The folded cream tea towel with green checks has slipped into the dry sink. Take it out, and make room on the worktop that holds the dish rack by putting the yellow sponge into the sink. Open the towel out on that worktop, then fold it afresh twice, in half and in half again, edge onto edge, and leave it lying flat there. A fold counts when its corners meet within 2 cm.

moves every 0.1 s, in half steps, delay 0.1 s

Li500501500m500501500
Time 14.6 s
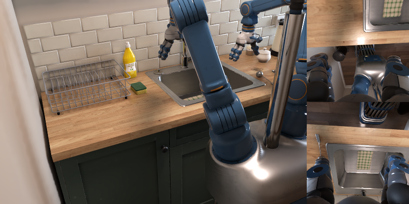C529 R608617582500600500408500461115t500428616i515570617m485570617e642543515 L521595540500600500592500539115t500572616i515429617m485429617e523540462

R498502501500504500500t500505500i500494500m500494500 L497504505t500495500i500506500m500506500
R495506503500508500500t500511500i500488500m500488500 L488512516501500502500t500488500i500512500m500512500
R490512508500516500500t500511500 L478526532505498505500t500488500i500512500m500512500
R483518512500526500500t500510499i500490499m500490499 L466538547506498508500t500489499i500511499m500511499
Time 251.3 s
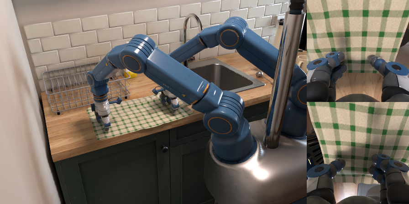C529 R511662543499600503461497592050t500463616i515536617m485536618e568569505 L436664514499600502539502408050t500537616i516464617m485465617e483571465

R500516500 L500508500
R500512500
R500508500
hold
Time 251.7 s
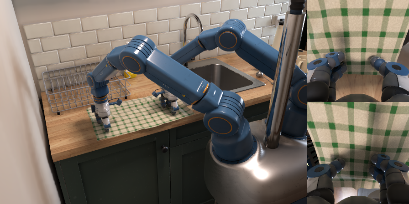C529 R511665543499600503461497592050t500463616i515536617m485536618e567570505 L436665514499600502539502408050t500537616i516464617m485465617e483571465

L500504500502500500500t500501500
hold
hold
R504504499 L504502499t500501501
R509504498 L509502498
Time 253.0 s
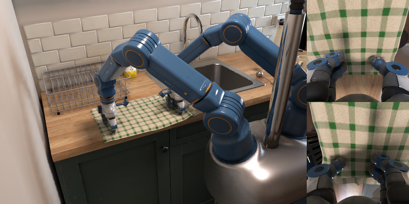C529 R520665542499600502461497592049t500464616i515536617m485536618e572564505 L445665511498600502539503408049t500536616i516464617m485465617e487565462

R526504496 L524504494
R523504497e506490491 L524504494t500503501
R519504496 L520504495
R515504497t500498500 L511504497
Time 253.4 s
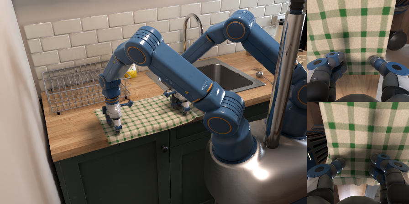C529 R525665541498600503461497592051t500463616i515536617m486536618e574561504 L450665510498600502539503408050t500537616i516464617m485465617e489562461

Rt500499500 L507504498
hold
R506504499m496498499
Rm496497499
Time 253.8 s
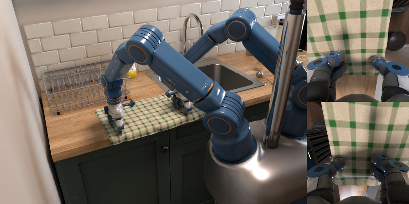C529 R526665541498600503461496592052t500462616i515536617m489537618e574561504 L451665509498600502539503408051t500538616i516464617m485465617e489562461

hold
Rm495497500 Lt500501501
hold
Rm494497500
Rt500500499
Rt500500499m493496499
Re510498519 Lt500501500
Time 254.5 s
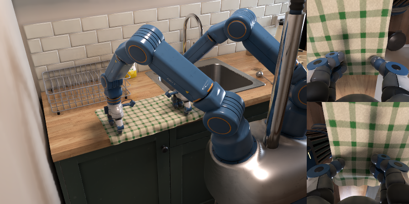C529 R526665541498600503461497592051t500462616i515536617m489537617e574561504 L451665509499600502539502408050t500537616i516464617m485465617e489562461

Rt500500501m492496499e521498540
Rt500500501m495498500e527500548
Rm501501501e527502550 L500504500
Rm503502501e527506550
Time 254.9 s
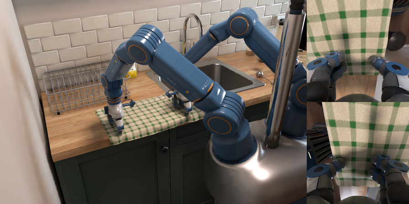C529 R526665541499600503461497592049t500463616i515536617m481533617e580561513 L451665509499600502539502408050t500537616i516464617m485465617e489562461

Re527508548
Re525512547 Lt500501500
Re525516547
Re527520550
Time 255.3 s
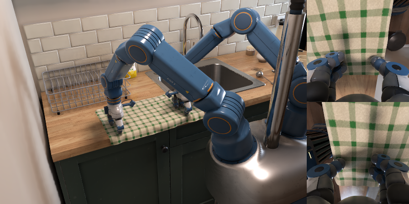C529 R526665541499600502461497592049t500463616i515536617m484535617e586563524 L451665509499600502539503408051t500538616i516464617m485465617e489562461

Rm501501500e527524550
Re525526549
Re525532549
Re525538549
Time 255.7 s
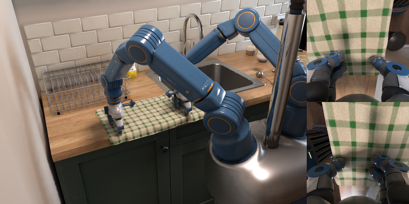C529 R526665541499600503461497592050t500463616i515536617m485535617e590567532 L451665509499600502539503408051t500538616i516464617m485465617e489562461

R500504498t500499500m500501500e525544549
Re523548549
R502502499t500496500i500502500m500504500e521544540 L500502498t500503500i500498500m500498500
R505494497e516522520 L501494494
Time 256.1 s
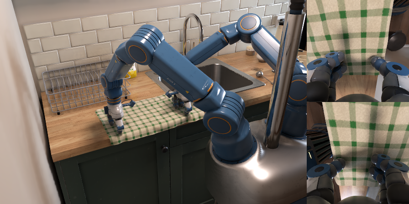C529 R526665541499600503461497592050t500463616i515536617m485535617e596576543 L451665509499600502539503408051t500538616i516464617m485465617e489562461

R508484494 L502486490
R513472489504500501500t500499500m500502500 L504474484504500501500t500501500
R520470486507500504500m500500501 L505468481510500502500
R524476485515500508500m500499500 L506474477517500506500t500499500
